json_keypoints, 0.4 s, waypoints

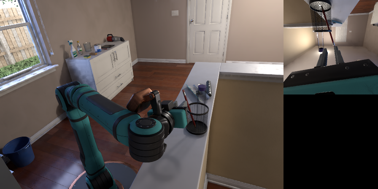R 430 348 1276, -61 78 -14, -75 -63 -21, 22. Camera 881 75 1605, -84 27 -47, 36 93 -11
{"arm": {"points": [502.8, 254.2, 1293.5, 445.8, 361.1, 1280.6, 413.8, 334.6, 1271.9]}}

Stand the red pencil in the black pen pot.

{"arm": {"points": [512.2, 243.1, 1298.7, 454.0, 349.4, 1286.5, 422.2, 322.6, 1278.0]}}
